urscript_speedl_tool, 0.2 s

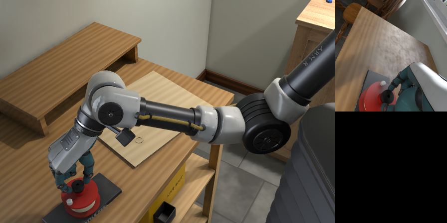R -191 640 459, 0 100 0, -81 0 -58, 15, tips 14 26 125, 15 67 126, 7 45 69, -9 41 62, -21 39 57. Camera 1548, 0 68 73, 100 -1 0

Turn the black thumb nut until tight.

speedl(in_tool([0.000, 0.000, 0.000, 0.00, 0.00, 0.00]), a=5)
rq_move(208)
set_thumb([-0.036, 0.006, 0.000])
set_index([0.036, -0.004, -0.001])
set_middle([0.000, 0.000, 0.000])
set_ring([0.000, 0.000, 0.000])
set_little([0.000, 0.000, 0.000])
